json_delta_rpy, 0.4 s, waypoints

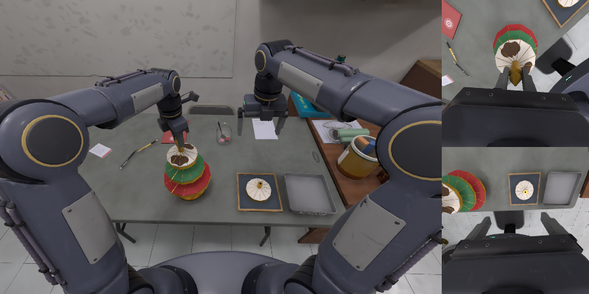R 464 -134 409, 0 0 -100, 0 -100 0, 110. L 495 136 338, 0 0 -100, -82 -57 0, 27. Base. Camera 51 -2 802, 66 -2 -75, -3 -100 0

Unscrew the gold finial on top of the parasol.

{"right": {"position": {"x": 0.1, "y": 0.0, "z": -0.1}}, "left": {"position": {"x": 0.1, "y": 0.2, "z": -0.8}, "rotation": {"roll": 0.0, "pitch": 0.0, "yaw": 16.5}, "grip": 0.38}, "base": {"forward": 0.1, "left": 0.1, "turn_left": 0.0}}
